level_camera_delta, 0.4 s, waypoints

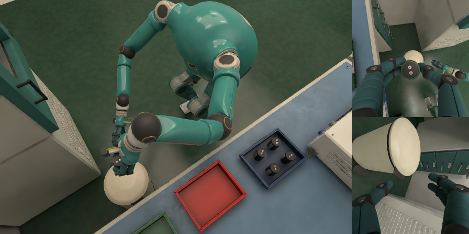R -328 1148 457, -11 49 -86, -8 -87 -48, 75, tips 0 -46 145, 12 45 147, -12 45 147. L -189 679 202, -49 87 -11, -34 -8 94, 26, tips 0 23 145, 12 -18 146, -12 -22 146. Camera 1608, -1 88 47, 100 1 0

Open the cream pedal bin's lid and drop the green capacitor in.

R497553499500501501499t500500500i500500500m500500500 L500502501501500500486t500485495i500507498m500515495
